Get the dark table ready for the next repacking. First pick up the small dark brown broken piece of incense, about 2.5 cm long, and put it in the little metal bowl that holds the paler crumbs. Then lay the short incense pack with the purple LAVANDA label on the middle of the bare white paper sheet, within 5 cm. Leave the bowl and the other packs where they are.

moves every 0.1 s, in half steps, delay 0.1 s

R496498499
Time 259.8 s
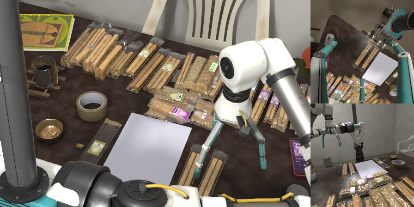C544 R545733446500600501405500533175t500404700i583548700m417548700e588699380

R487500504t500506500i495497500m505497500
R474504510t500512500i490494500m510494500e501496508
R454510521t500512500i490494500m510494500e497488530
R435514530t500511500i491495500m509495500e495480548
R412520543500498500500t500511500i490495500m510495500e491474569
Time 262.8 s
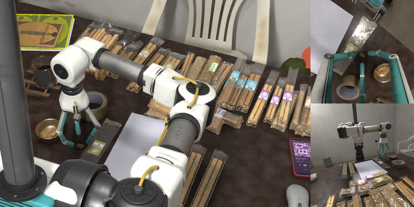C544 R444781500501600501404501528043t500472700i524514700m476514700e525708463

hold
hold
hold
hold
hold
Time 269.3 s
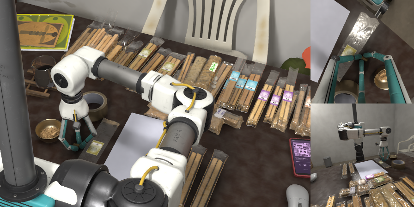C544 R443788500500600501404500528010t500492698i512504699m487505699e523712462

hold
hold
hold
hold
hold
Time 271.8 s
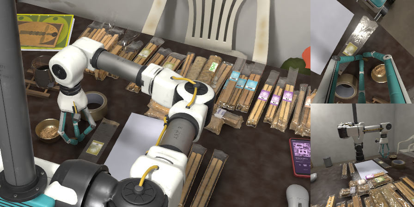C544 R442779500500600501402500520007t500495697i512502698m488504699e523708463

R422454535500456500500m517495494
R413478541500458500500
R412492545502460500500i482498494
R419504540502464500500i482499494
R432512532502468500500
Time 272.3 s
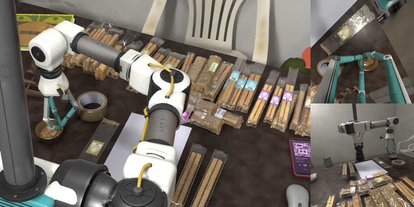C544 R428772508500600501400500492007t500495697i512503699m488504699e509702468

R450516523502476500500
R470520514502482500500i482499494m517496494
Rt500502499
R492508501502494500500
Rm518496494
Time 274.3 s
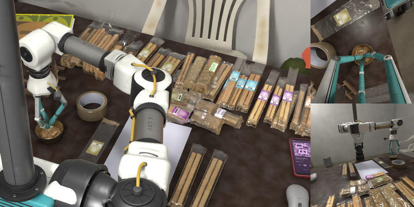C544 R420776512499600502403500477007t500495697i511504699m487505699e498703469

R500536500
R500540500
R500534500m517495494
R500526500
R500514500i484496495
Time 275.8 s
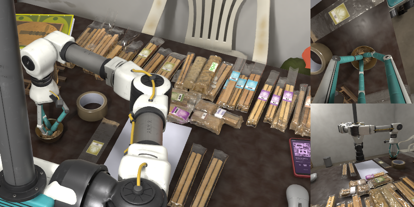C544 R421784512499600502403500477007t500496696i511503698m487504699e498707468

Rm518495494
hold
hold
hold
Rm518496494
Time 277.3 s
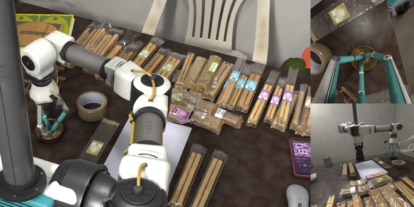C544 R421784512499600502403500477007t500496696i511503698m487504699e498707468

R498492500t500499500i501501500m499501500
R498476498t500498500i501501500m499501500
R498454498t500497500i502501500m499501500
R506426499500494500500t500496500i503502500m497502500
R518408503500488500500
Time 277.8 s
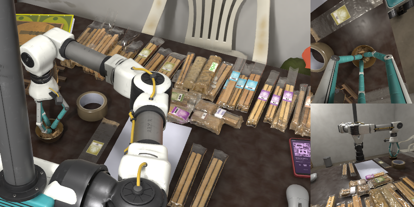C544 R421780512499600502403500477013t500493696i514504699m484505699e498705469

R555412510498478500500t500494501i502503500m499502500
R592430518500472500500t500493502m501502500
R624460525498468498500t500493502i500503500m501502500
R636480527500466500500t500495502i500502501
R639494527500466500500
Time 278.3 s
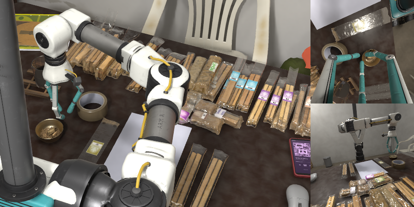C544 R435766515499600501408500462023t500484698i516508699m483509699e508698468

R641502528500464500500
R641506530500466498500m500501500
R641510530500466498500t500499500
R641510530500466498500
R641510532500466500500
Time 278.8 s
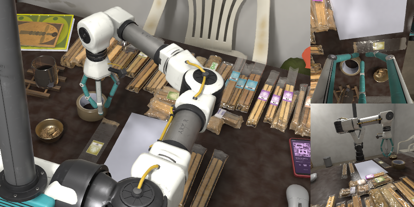C544 R463767521499600501419500441025t500481699i516509700m483510699e528697463

R641508532500464500500
R639508531500466500500
R639508531500466498500
R635506531500466498500
R625504529500468498500
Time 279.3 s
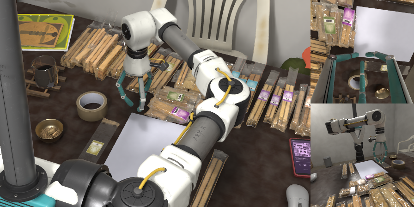C544 R491769528498600501435499424025t500481699i516509700m483510699e542698456

R610502525500472498500
R590500522
R570498517500490498500
R543496511
hold
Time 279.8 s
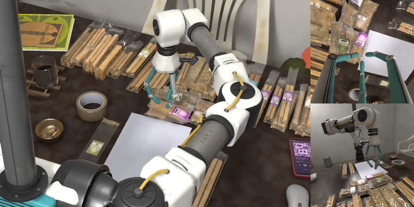C544 R511770532498600500447499415025t500481699i516509700m483510699e548697452

hold
R500498498
hold
hold
hold
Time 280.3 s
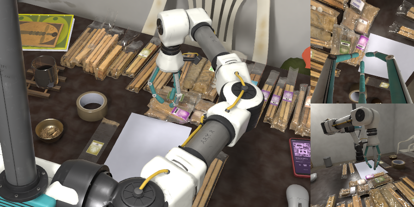C544 R513770533499600500448500415025t500481699i516509700m483510699e549697452

hold
R496498499
R494496499
hold
hold
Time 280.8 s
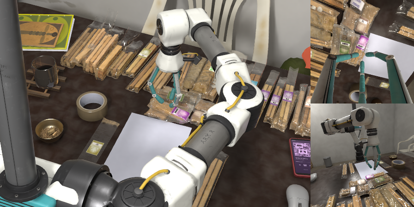C544 R513770533499600500448500415025t500481699i516509700m483510699e548697452

hold
hold
R502510502500494500500t500494500i505503500m495503500
R506524503500490500500t500489500i510506500m490506500
R508542503500486500500t500485500i513508500m487507500
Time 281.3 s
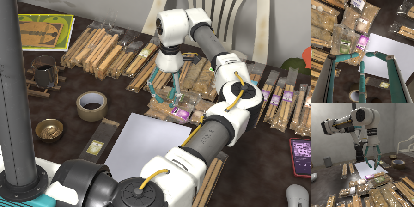C544 R513771533499600500449500414031t500478699i519511700m481511699e548697452

R508554503500486500500
R504556501m495503500
R502550500
R500536500
R498524498502498500500
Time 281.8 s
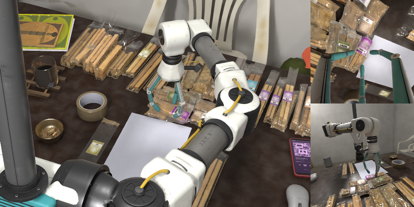C544 R515781534499600500455499411057t500465699i530517700m470517699e548702452

hold
hold
hold
hold
Rt500505500i495497500m504498500
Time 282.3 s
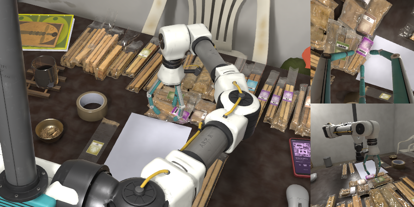C544 R515783534498600501455500410057t500465699i530517700m470518699e548704451

hold
Rt500505500i495497500m504498500
Rt500505500i495497500m504497500
Rt500505500i495497500m504497500
Rt500505500i495497500m504497500
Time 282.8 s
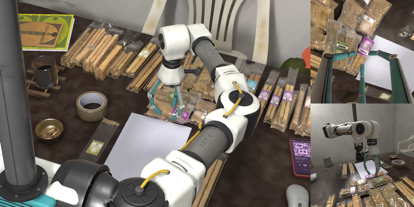C544 R515783534498600501455500410043t500471700i523514700m475514700e548704451

Rt500499500i500499500m504497500
Rm504497500
Rm504497500
Rm505497500
Rm501499500
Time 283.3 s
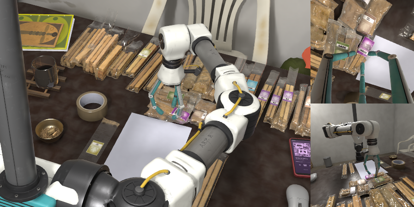C544 R515783534498600501455500410041t500469700i523513700m480512700e548704451

Rt500508498i491495497m507495497
Rt500514496i483490494m513491494
Rt500519494i479487492m519487492
Rt500519495i487488495m514487494
Rt500520495i496488498m507486497
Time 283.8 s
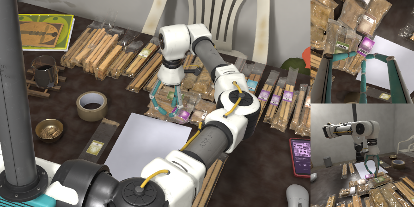C544 R515783534498600501455500410024t500471699i508511696m492511696e548704451

Rt500518496i493489497m507489497
R498492498m507489496
R498482498
R497462493
R494440489
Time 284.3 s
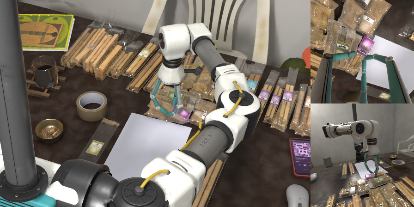C544 R515782534498600501455500410022t500471699i506510696m495510696e548703451

R481434463
R467446426
R454466390498500500500
R447486369
R444502360
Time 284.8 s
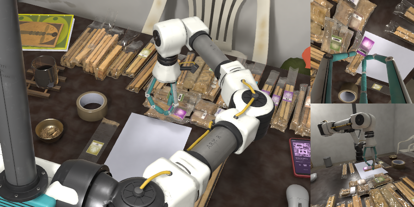C544 R510773523499600501455501411022t500471699i506510696m495510696e554699447

R443512358
R447524371
R454542390
R466556420
R477562450
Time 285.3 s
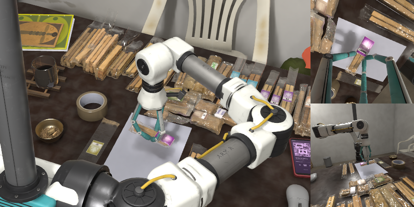C544 R500777498499600501455501411022t500471699i506510696m495510696e564702438

R486556474i494489496m506488496
R492544487
R495526493
R496514497
hold
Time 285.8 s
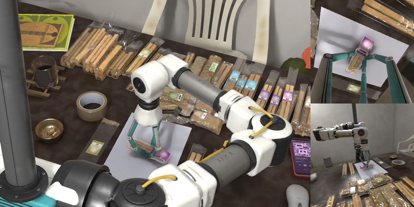C544 R498786493498600500455499411022t500471699i506510696m495510696e564707436

hold
hold
hold
R498496500t500509498i497494498m503494498
R498494500t500501500i500500501m500500501
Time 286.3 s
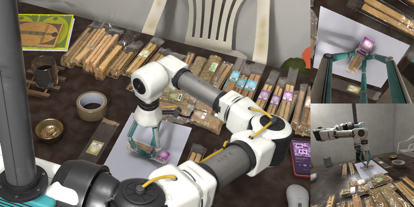C544 R498787493498600500455499411022t500471699i506510696m495510696e564708436

R498492500t500499500i501501500m499500500
R498490498t500499500i502501500m498501500
R498476498t500498500
R498456498t500498500i503501500m497501500
R498428498t500491500i515505502m485505502
